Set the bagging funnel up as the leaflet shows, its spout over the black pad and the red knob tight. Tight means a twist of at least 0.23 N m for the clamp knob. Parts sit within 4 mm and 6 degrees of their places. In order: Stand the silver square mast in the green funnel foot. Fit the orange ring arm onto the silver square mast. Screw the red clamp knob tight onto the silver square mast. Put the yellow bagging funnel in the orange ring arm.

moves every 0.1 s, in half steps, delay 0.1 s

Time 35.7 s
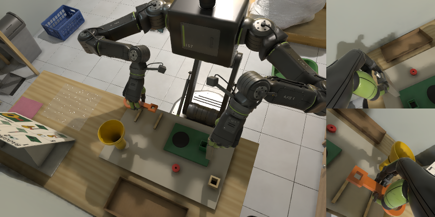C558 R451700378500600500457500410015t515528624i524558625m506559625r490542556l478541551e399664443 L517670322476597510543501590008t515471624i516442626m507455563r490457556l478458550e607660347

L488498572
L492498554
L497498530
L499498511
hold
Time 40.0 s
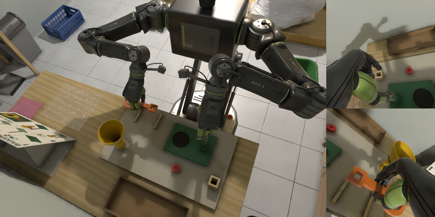C558 R451700378500600500457500410015t514529624i524559625m506559625r490542556l478541551e399664443 L508671331479598505508496600034t515487625i515420625m507457574r490460566l479461559e592653341

L477506487501464494500e453464495
Rt502515495m500492496 L477504487503464495500e452460499
L477508487503464495500e451464501
L479508488503464495500e449462504
L479506488503466495500e448466506
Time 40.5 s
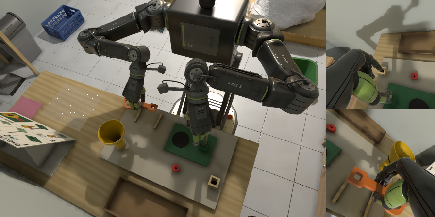C558 R451700378500600500457500410015t514529624i524558625m507559625r490542556l478541551e399664443 L502673327484599501474495596034t515487625i515420625m507457574r490460566l479461559e579643341

L479506488503466495500e447470508
L477506489503466495500e444470511
L477508487503464495500e443472513
L477510487501464494500e442476514
L479512488501464494500e443480517
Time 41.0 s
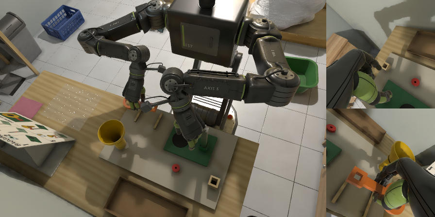C558 R451700378500600500457500410015t514529624i524558625m507559625r490542556l478541551e399664443 L495676323490599499444495583034t515487625i515420625m507457574r490460566l479461559e564634343

L479514488503466495500e442484519
L480516486503466495500e441488521
L478520485503464495500e436494522
Rt503516496m499493497 L477524487503464495500e432502525
L479532488503464495500e430512526
